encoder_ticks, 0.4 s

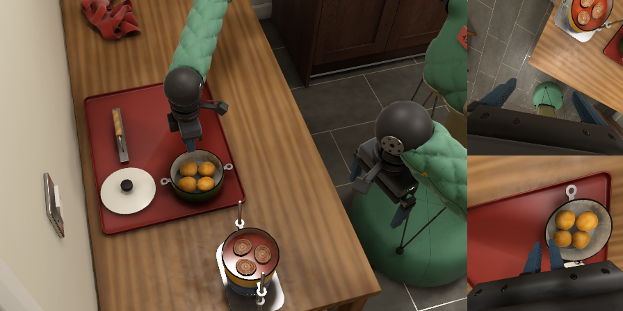R joints 89 42 -89 90 -91 90 -116, 869 -226 80, 0 0 -100, 27 96 0, 16. L joints 85 46 -60 112 96 -116 66, 694 216 288, 0 0 -100, 0 -100 0, 110. Torso joints 589. Camera 1200 533 1153, -31 -50 -81, -86 52 0
3061,2523,1038,3073,1013,3075,728,16,3011,2573,1370,3322,3144,730,2801,110,589

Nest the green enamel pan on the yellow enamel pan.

3059,2523,1038,3072,1011,3072,728,16,3011,2573,1370,3322,3144,730,2801,110,589
